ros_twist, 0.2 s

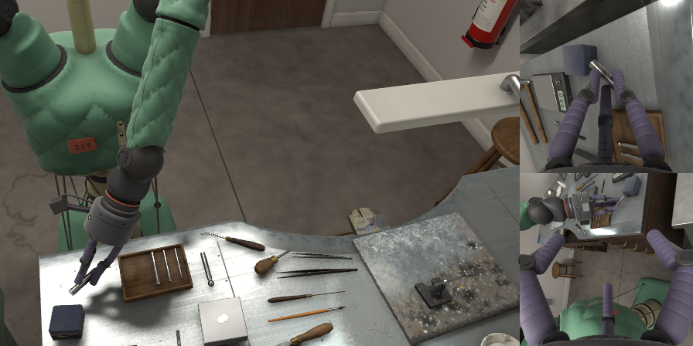R 390 -228 230, 65 58 -49, 50 -81 -29, 102. L 595 -63 53, 34 -50 -79, -94 -22 -27, 19. Camera 1108 7 873, -61 29 -74, 31 95 11

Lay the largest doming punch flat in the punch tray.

right_twist: {linear: {x: 0.000, y: 0.000, z: 0.000}, angular: {x: 0.00, y: 0.00, z: 0.00}}
right_gripper: {position: 0.102}
left_twist: {linear: {x: 0.001, y: 0.054, z: 0.026}, angular: {x: -0.13, y: 0.12, z: 0.61}}
left_gripper: {position: 0.011}
